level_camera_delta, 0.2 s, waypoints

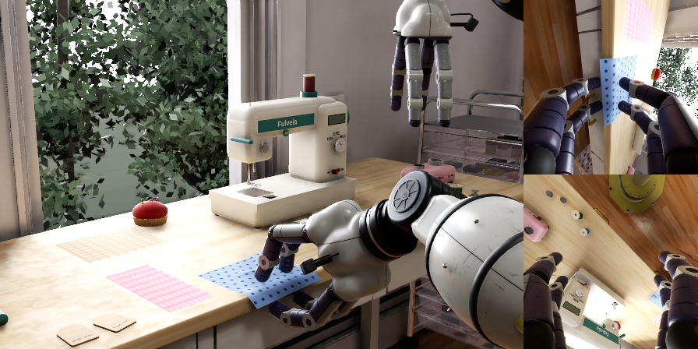R 341 193 1443, 0 100 0, -3 0 -100, 202, tips 29 -117 235, 29 116 235, -29 116 235, -29 -116 235. L 39 448 1070, -56 58 59, -40 -82 42, 34, tips 30 29 234, 29 -30 235, -29 -30 235, -29 30 234. Camera 1209, 0 23 97, 100 0 0

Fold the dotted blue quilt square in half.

R500500500 L500500499501500500499t500500500i500500500m500500500
